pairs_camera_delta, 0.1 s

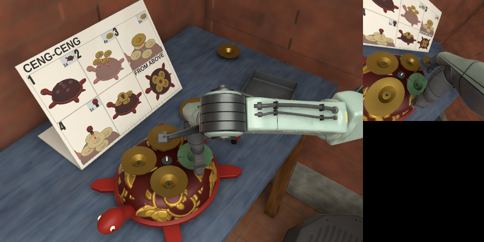R 32 61 809, -1 69 73, -12 -72 68, 100, tips 20 -3 149, 31 117 150, 8 114 149, -14 48 80. Camera 741, 0 -70 -71

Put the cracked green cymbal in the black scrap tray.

position x=+0 y=+2 z=+1 rotation rx=-0.4 ry=+0.1 rz=-0.2 grip=-25 thumb thumb_x=+0 thumb_y=+22 thumb_z=+1 index index_x=-1 index_y=-11 index_z=+1 middle middle_x=+0 middle_y=-10 middle_z=+0 ring ring_x=+0 ring_y=+0 ring_z=-4
